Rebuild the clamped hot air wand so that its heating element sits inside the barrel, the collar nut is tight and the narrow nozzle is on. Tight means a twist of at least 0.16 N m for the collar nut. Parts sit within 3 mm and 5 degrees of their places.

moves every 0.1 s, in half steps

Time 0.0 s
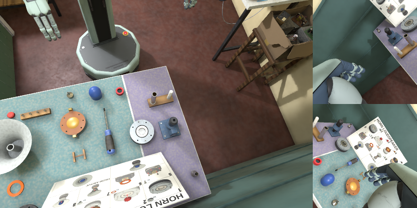C570 R432626356500600500545500411080t513490603i518589604m503589605r489590602e420571445 L534623394500600500454500589081t513510603i518411604m503411605r489410602e507570487

R500498502 L498498502
R500500502 L500500502
Re504494496 Le504494496
Re506486494 Le506484496
R498500502e508478492 L498500502e506476494
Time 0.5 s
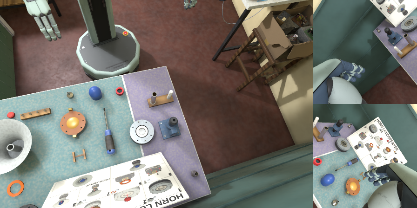C570 R432626356500600500545500411080t513490603i518589604m503589605r489590602e420570445 L534623394500600500454500589081t513510603i518411604m503411605r489410602e507568487

Re511472491 Le508470494
Re513468489 Le510466493
Re513466489 Le511464491
Re513466487 Le511464491
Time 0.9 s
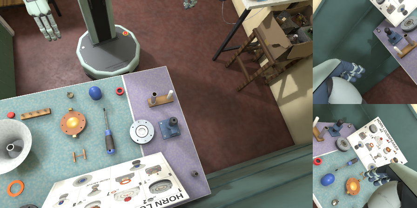C570 R432626356500600500545500411080t513490603i518589604m503589605r489590602e423563444 L534623394500600500454500589081t513510603i518411604m503411605r489410602e509561486

Re511468487 Le511466489
Re511470487 Le509468488
Re509474488 L498498502e507474490
R498498502e507480488 Le507478490
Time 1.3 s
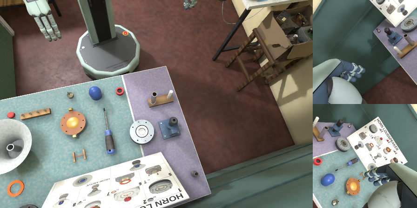C570 R432626356500600500545500411080t513490603i518589604m503589605r489590602e425557442 L534623394500600500454500589081t513510603i518411604m503411605r489410602e510555484

hold
L500496502
hold
hold
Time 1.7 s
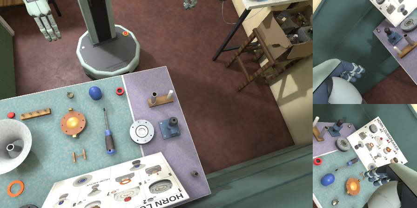C570 R432626356500600500545500411080t513490603i518589604m503589605r489590602e425555441 L534623394500600500454500589081t513510603i518411604m503411605r489410602e511553484

hold
hold
B503500500
B509499499
B518498497
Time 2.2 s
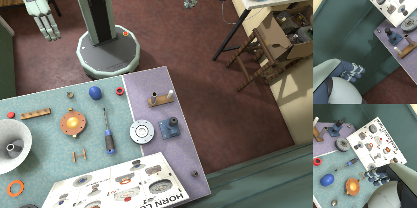C570 R432626356500600500545500411080t513490603i518589604m503589605r489590602e426555440 L535622393500600500454500589081t513510603i518411604m503411605r489410602e511553483

B528497495
B536496494
B543495493
B548495493
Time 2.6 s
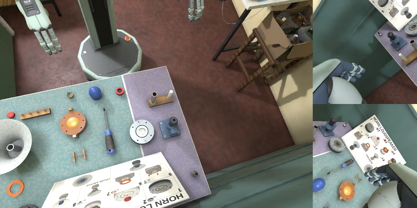C570 R435626342500600500544500410080t513490603i518589604m503589605r489590602e430555426 L538623378500600500456500590081t513510603i518411604m503411605r489410602e516553468

B553495492
L498498504 B556494491
B557494491
B557494491
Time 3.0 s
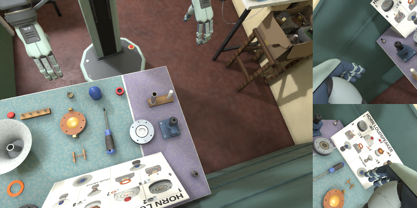C570 R439626320500600500542500409080t513490603i518589604m503589605r489590602e436555405 L544623354500600500458500591081t513510603i518411604m503411605r489410602e524553445

B556494491
B554494492
B549495493
B544496493
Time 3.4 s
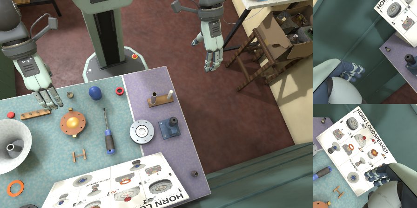C570 R443626299500600500540500408080t513490603i518589604m503589605r489590602e442555384 L548623330500600500460500592081t513510603i518411604m503411605r489410602e530553422

B537496494
B529497495
B520498497
B511499498
